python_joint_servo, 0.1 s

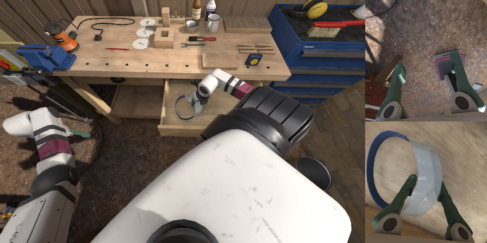R joints -8 51 101 -138 76 -147, 344 -400 781, 25 -12 -96, -43 -90 0, 43. L joints 50 4 49 9 -97 11, 562 212 819, 0 0 -100, 0 -100 0, 100. Torso joints 755. Camera 96 -43 1383, 32 -30 -90, -69 -73 0
right.servo_j([-0.138, 0.890, 1.767, -2.410, 1.326, -2.562])
right.gripper.move(0.043)
left.servo_j([0.874, 0.077, 0.851, 0.154, -1.685, 0.190])
left.gripper.move(0.100)
torso.move(0.755)

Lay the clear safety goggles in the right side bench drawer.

right.servo_j([-0.140, 0.864, 1.744, -2.431, 1.307, -2.581])
right.gripper.move(0.033)
left.servo_j([0.874, 0.078, 0.852, 0.155, -1.685, 0.190])
